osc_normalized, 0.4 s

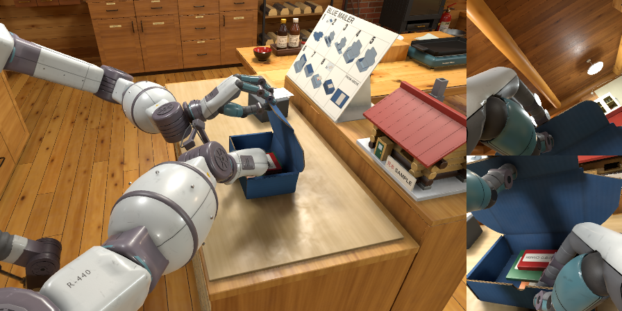R 749 -66 842, 5 68 -73, 100 -7 0, 0, tips 22 45 152, 26 63 153, 7 63 153. L 826 -29 1007, 95 -10 -30, -30 3 -95, 0, tips 22 -51 152, 31 -69 155, 5 -69 154. Base. Camera 538 -760 1388, 21 79 -57, 96 -26 -1

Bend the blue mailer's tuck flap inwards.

[0.000, 0.000, 0.000, 0.000, 0.000, 0.000, 0.99, 0.000, 0.000, 0.000, 0.000, 0.000, 0.000, 0.000, 0.000, 0.000, 0.037, -0.007, -0.057, -0.003, -0.062, -0.003, 0.99, -0.002, 0.006, 0.007, 0.000, 0.000, 0.000, 0.000, 0.000, 0.000, 0.000, 0.000, 0.000]
